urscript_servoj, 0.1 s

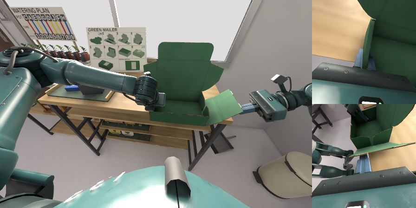R joints 28 54 -10 99 117 -91 119, 427 -247 71, 0 87 -50, 100 0 0, 0. L joints 99 31 -102 120 -122 80 -85, 470 74 26, 57 0 -82, -1 -100 0, 9. Torso joints 255. Base. Head 8 43. Camera 111 11 369, 72 10 -68, 14 -99 0
servoj([0.4929, 0.9467, -0.1719, 1.7247, 2.0431, -1.5830, 2.0704]) # right
rq_move(255) # right
servoj([1.7337, 0.5325, -1.7886, 2.1000, -2.1330, 1.4003, -1.4876]) # left
rq_move(234) # left
set_torso([0.255])
set_base([0.000, 0.000, 0.0000])
set_head([0.1409, 0.7499])

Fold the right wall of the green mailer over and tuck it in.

servoj([0.6114, 0.8921, -0.2403, 1.7382, 2.0132, -1.5652, 2.1700]) # right
rq_move(254) # right
servoj([1.7324, 0.5325, -1.7907, 2.1005, -2.1365, 1.3966, -1.4915]) # left
rq_move(255) # left
set_base([0.000, 0.000, -0.0001])
set_head([0.1385, 0.7483])
